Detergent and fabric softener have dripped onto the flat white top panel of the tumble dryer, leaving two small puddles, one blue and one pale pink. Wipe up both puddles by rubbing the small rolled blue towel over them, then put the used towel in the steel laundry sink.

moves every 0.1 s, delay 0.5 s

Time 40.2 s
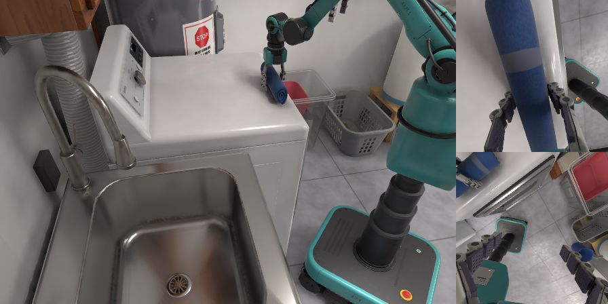C540 R610607589501600499558500581116e678501520 L543664551499600500599501515055e593536490

L481501471
L481501471
L481501471
L481501472
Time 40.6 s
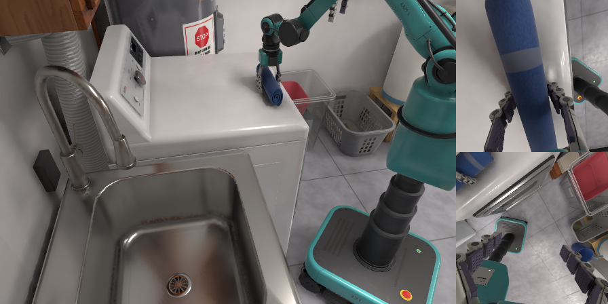C540 R610607589501600499558500581116e679501520 L538664546499600500599501515055e591536487

L481501473
L481501475
L481501477
L482501480
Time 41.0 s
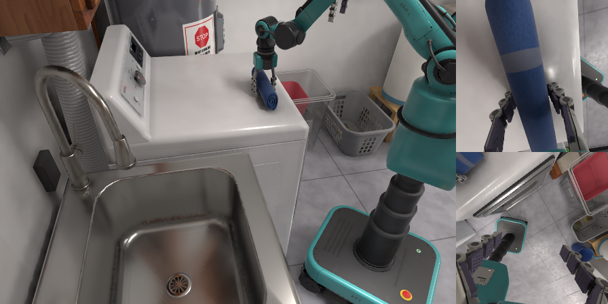C540 R610607589501600499558500581116e679501520 L532664537499600500599501515055e588535483

L482501483
L484501486
L484501488
L486501490
